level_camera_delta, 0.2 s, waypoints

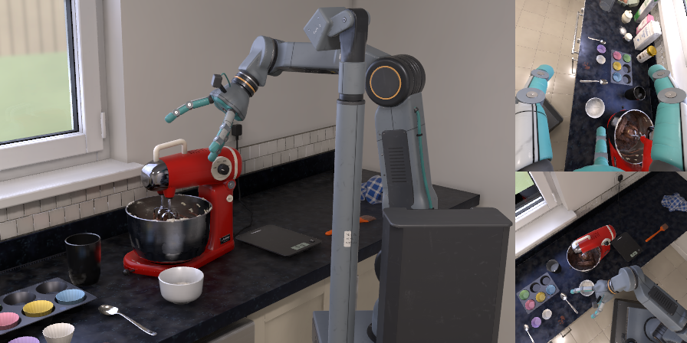R -128 348 1534, -61 71 -35, -46 3 89, 142, tips 0 -82 147, 71 41 147, -71 41 147. Camera 773, 0 26 96, 100 -1 0

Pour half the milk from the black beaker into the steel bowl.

R469513516504517480500t500500500m500500500
